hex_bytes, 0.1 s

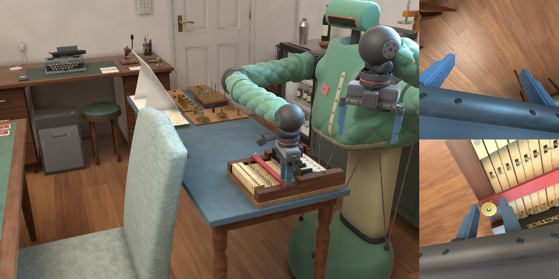R 234 658 1209, 0 100 0, -16 0 99, 35. L 368 392 934, 0 100 0, 87 0 -49, 110. Camera 1557, -1 39 92, 100 2 0

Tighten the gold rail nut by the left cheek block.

8008008007FD7FE571ADF800801800800800800000
